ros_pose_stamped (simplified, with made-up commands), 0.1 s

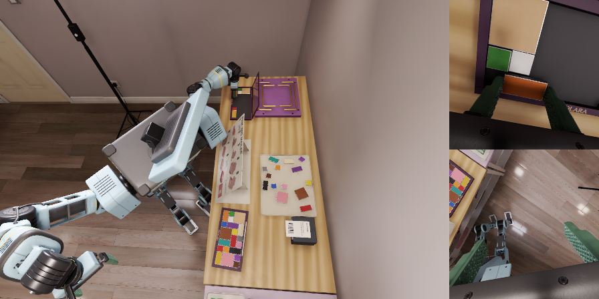R 358 -398 530, 0 0 -100, 0 -100 0, 110. L -215 715 27, 0 0 -100, 68 -73 0, 58. Base. Camera 690 -109 1310, -41 30 -86, 69 72 -7
right_pose: {position: {x: 0.3583, y: -0.3983, z: 0.5299}, orientation: {x: -1.000, y: 0.000, z: 0.000, w: 0.000}}
right_gripper: {position: 0.1100}
left_pose: {position: {x: -0.2149, y: 0.7152, z: 0.0275}, orientation: {x: 0.931, y: 0.366, z: 0.002, w: 0.002}}
left_gripper: {position: 0.0584}
base: {forward: 0.0000, left: 0.0000, turn_left: 0.000}

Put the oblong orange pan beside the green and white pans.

right_pose: {position: {x: 0.3582, y: -0.3981, z: 0.5300}, orientation: {x: -1.000, y: 0.000, z: 0.000, w: 0.000}}
left_pose: {position: {x: -0.2265, y: 0.7285, z: 0.0281}, orientation: {x: 0.931, y: 0.366, z: 0.001, w: 0.000}}
left_gripper: {position: 0.0536}
base: {forward: -0.0001, left: 0.0001, turn_left: 0.000}
